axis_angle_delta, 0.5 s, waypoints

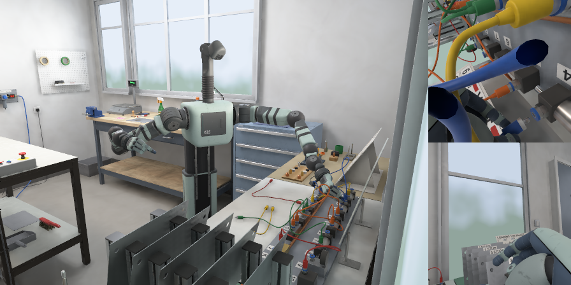R 446 -388 318, 56 72 -41, 81 -38 46, 17, tips 12 19 105, 13 60 105, 5 37 62, -8 34 55. L 725 316 100, 67 51 -54, -59 80 2, 3, tips 14 -27 105, 14 -49 106, 5 -37 52, -8 -36 46. Base. Camera 1555 -588 632, -90 37 -25, 38 92 -1

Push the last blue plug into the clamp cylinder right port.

right position: 0.0 0.0 0.0; gripper: 1.7; thumb: 0.0 0.0 0.0; index: -0.1 0.0 0.0; middle: 0.0 0.0 0.0; ring: 0.0 0.0 0.0
left position: -0.4 -0.1 -0.8; rotation: 0.31 -0.95 0.01 4.7; gripper: 0.0; thumb: 0.0 -1.4 -0.5; index: 0.2 1.5 -0.6; middle: 0.0 0.0 0.0; ring: 0.0 0.0 0.0
